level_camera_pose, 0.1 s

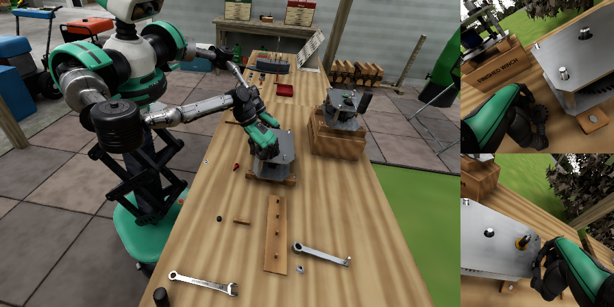R 132 485 596, 0 100 0, 88 0 -47, 3, tips 16 34 106, 19 61 109, 6 44 70, -10 42 63, -22 40 57. L 197 589 837, -4 98 -20, -98 0 19, 30, tips 16 -15 108, 16 -79 108, 6 -43 75, -10 -40 66, -21 -39 60. Base. Camera 1447, 3 62 78, 100 -5 0
R533621399500600500588500453003t500500500i500500500m500500500r500500500l500500500 L549647459496598480402500519030t500500500i500500500m500500500r500500500l500500500 B500500500

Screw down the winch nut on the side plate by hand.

R533621399500600500588500453000t504501499i500498498 L549647459496598480402500519031l501500500
